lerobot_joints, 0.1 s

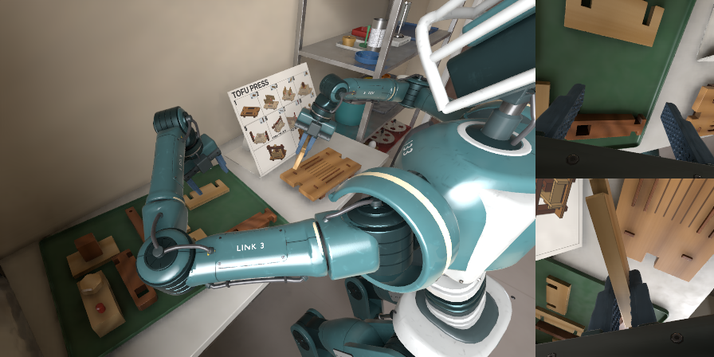R joints 85 28 -79 106 -96 81 -50, 444 -9 955, 13 30 -95, -78 -56 -28, 11. L joints 68 57 -55 92 -84 94 36, 490 281 952, 2 -35 -93, 6 -93 36, 82. Torso joints 350. Base. Camera -54 525 1448, 59 -48 -64, -61 -79 3
{"right_j1.pos": 85.0, "right_j2.pos": 27.7, "right_j3.pos": -79.2, "right_j4.pos": 105.8, "right_j5.pos": -95.7, "right_j6.pos": 80.8, "right_j7.pos": -49.7, "right_grip.pos": 10, "left_j1.pos": 68.0, "left_j2.pos": 57.0, "left_j3.pos": -55.2, "left_j4.pos": 91.7, "left_j5.pos": -84.3, "left_j6.pos": 94.2, "left_j7.pos": 36.2, "left_grip.pos": 74, "t1.pos": 349.7, "forward.pos": 0.0, "left.pos": 0.0, "turn_left.pos": 0.0}

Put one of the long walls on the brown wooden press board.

{"right_j1.pos": 85.9, "right_j2.pos": 27.2, "right_j3.pos": -80.4, "right_j4.pos": 103.0, "right_j5.pos": -94.7, "right_j6.pos": 84.7, "right_j7.pos": -43.4, "right_grip.pos": 0, "left_j1.pos": 68.9, "left_j2.pos": 56.2, "left_j3.pos": -57.0, "left_j4.pos": 87.9, "left_j5.pos": -88.2, "left_j6.pos": 95.5, "left_j7.pos": 32.6, "left_grip.pos": 74, "t1.pos": 349.7, "forward.pos": -0.2, "left.pos": 0.1, "turn_left.pos": 0.0}
